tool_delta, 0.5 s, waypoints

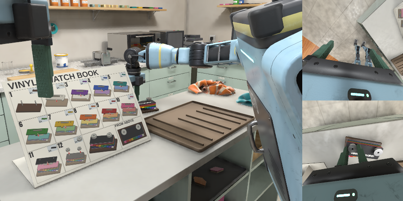R -81 372 1186, -1 100 0, 64 0 77, 26. L -165 99 306, -1 100 0, 19 0 98, 110. Base. Camera 434, 0 30 95, 100 0 0

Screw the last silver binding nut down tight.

R501500506500500620474 L501501500500500500500 B500500500
